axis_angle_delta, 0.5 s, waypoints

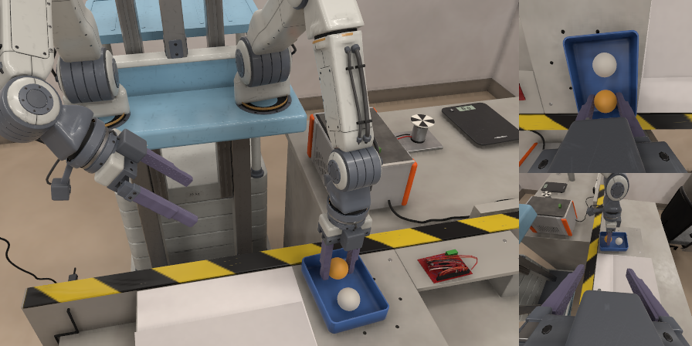R 675 -15 250, 0 71 -71, 100 0 0, 80. L 686 242 33, 0 0 -100, 9 -100 0, 39. Camera 1184 -3 700, -76 15 -63, 20 98 0

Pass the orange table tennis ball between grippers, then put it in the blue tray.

right position: 0.0 0.0 0.0; gripper: 8.0
left position: 0.0 -0.1 -0.6; rotation: -0.08 0.99 -0.09 0.1; gripper: 3.7
